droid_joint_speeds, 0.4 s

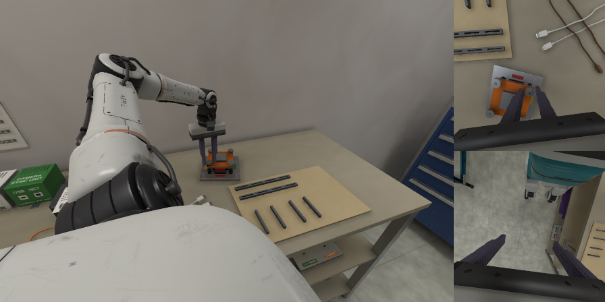R joints 125 30 -89 100 -56 102 -106, 371 -104 1205, 0 0 -100, 0 100 0, 128. L joints 25 107 -56 74 -65 67 -120, 252 711 933, 0 0 -100, -100 -5 0, 33. Torso joints 404. Base. Head 70 33. Camera 101 84 1394, 29 79 -54, 94 -34 0

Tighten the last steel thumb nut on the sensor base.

[0.00, 0.00, 0.00, -0.01, 0.00, 0.00, 0.00, 0.00, -0.17, 0.01, 0.12, -0.03, 0.07, -0.01, 2.07, 0.74, -0.002, 0.000, 0.000, 0.000, 0.00, 0.00]
